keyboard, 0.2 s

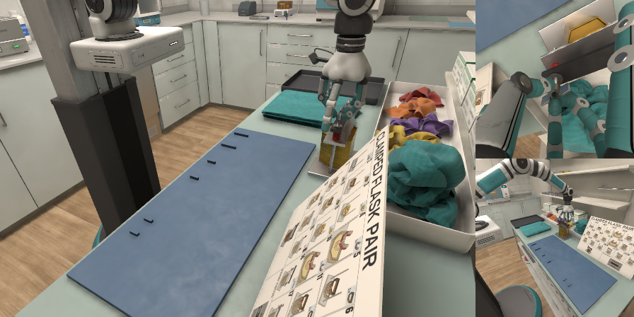R 243 297 652, 1 100 -2, 95 -2 -31, 12, tips 0 -13 145, 100 -32 140, 8 12 146, -8 12 146, -89 -29 145. Base. Camera 496, -2 54 84, 100 4 0

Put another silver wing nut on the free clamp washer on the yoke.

> f3 x12
